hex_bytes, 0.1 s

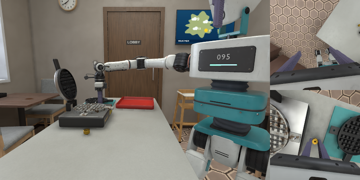R -228 262 970, 0 100 0, -11 0 99, 26. L 222 -97 282, 0 100 0, -67 0 74, 128. Base. Camera 290, 0 15 99, 100 -1 0

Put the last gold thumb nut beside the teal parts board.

7FE808810800800800FF3800800800800800800000800800800
